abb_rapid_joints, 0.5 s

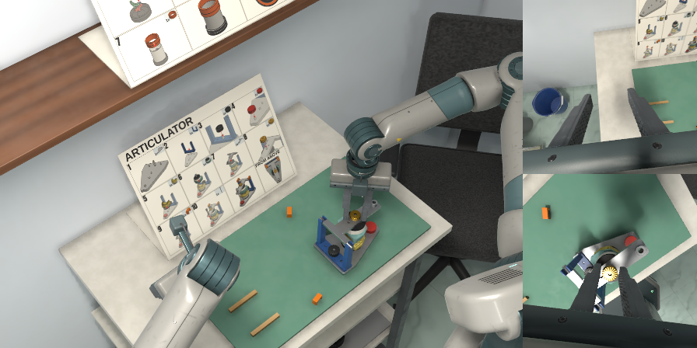R joints 119 62 -123 124 -83 77 118, 483 -349 139, 0 0 -100, -87 -49 0, 30. L joints 93 34 -62 120 -106 103 66, 616 117 343, 55 -12 -83, -22 -98 0, 60. Torso joints 711. Camera 38 586 1522, 39 -51 -77, -81 -59 -2
T_ROB_R: MoveAbsJ [119.4,62.4,-123.0,124.2,-82.7,77.4,117.6], vmax, fine, tool0;
T_ROB_R: g_MoveTo 30.4;
T_ROB_L: MoveAbsJ [93.3,33.7,-62.1,119.7,-106.2,103.2,66.5], vmax, fine, tool0;
T_ROB_L: g_MoveTo 60.4;
Set_torso [710.6];

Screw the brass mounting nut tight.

T_ROB_R: MoveAbsJ [117.7,62.8,-120.7,124.1,-83.0,78.6,50.5], vmax, fine, tool0;
T_ROB_L: MoveAbsJ [93.3,33.7,-62.0,119.6,-106.2,103.2,66.5], vmax, fine, tool0;
